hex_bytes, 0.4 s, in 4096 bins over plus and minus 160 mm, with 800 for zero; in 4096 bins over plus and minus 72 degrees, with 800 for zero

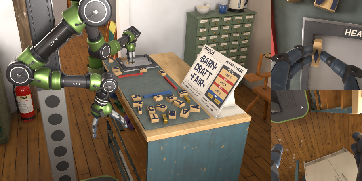R -123 780 1108, 27 96 5, 95 -27 18, 126, tips 0 -75 146, 12 74 147, -12 74 147. L -43 805 1981, 0 100 -1, -35 1 94, 9, tips 0 13 145, 12 -13 147, -12 -13 146. Base. Camera 876, 0 47 89, 100 1 0

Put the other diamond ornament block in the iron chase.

8008008008008008000008008008008008008008008008007FF7FF8E080E806800FFF800800800800800800800800800800800800
